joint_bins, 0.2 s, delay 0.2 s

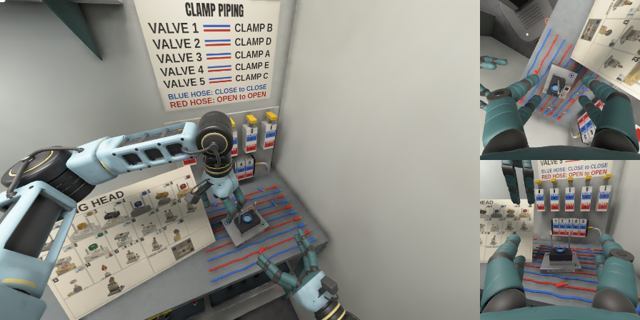R joints -38 37 -22 134 11 10 91, 357 -65 1012, 76 64 7, 64 -77 0, 112, tips 19 -66 131, 19 66 131, -19 66 131, -19 -66 131. L joints 90 38 -77 115 -86 102 138, 403 105 1098, 1 1 -100, 47 88 2, 61, tips 19 39 131, 19 -38 131, -19 -38 131, -19 39 131. Torso joints 763. Base. Camera 137 14 1475, 77 12 -62, 16 -99 0

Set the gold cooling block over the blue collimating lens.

128 128 128 128 128 128 128 255 128 128 128 128 128 128 128 128 128 128 128 128 128 128 128 128 128 128 129 148 128 128 128 128 128 128 128 128 128 128 128 128 128 128 128 128
